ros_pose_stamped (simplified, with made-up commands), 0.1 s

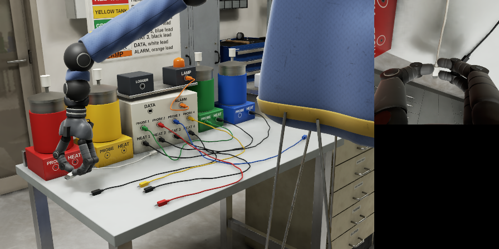R 813 163 56, -2 17 -99, -97 -24 -3, 7, tips 0 -17 158, 15 10 160, -15 15 160. Base. Camera -270 896 575, 62 -73 -28, -77 -64 -3
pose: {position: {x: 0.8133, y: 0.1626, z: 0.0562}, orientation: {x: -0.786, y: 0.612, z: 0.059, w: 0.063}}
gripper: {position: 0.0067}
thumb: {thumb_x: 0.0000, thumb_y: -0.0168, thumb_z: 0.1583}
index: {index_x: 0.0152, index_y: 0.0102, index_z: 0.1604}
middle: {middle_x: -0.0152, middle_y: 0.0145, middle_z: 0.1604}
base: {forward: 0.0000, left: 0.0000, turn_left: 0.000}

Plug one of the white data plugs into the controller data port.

pose: {position: {x: 0.7844, y: 0.1753, z: 0.0661}, orientation: {x: -0.794, y: 0.601, z: 0.060, w: 0.062}}
gripper: {position: 0.0000}
thumb: {thumb_x: 0.0000, thumb_y: -0.0098, thumb_z: 0.1553}
index: {index_x: 0.0152, index_y: 0.0033, index_z: 0.1574}
middle: {middle_x: -0.0152, middle_y: 0.0075, middle_z: 0.1574}
